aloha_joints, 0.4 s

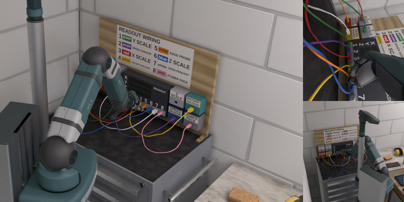R joints -78 45 102 -35 -42, 217 675 75, 51 48 -71, -35 87 34, 0, tips 14 29 125, 20 43 117, 5 40 64. Torso joints 732. Base. Camera 470 -1155 1118, -10 87 -48, 99 15 6
[-1.358, 0.782, 1.783, -0.620, -0.727, 0.00, 0.014, 0.029, 0.125, 0.020, 0.043, 0.117, 0.005, 0.040, 0.064, 0.732, 0.000, 0.000, 0.000]

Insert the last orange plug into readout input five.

[-1.357, 0.781, 1.782, -0.627, -0.729, 0.00, 0.014, 0.039, 0.123, 0.020, 0.052, 0.122, 0.005, 0.040, 0.064, 0.732, 0.000, 0.000, 0.000]
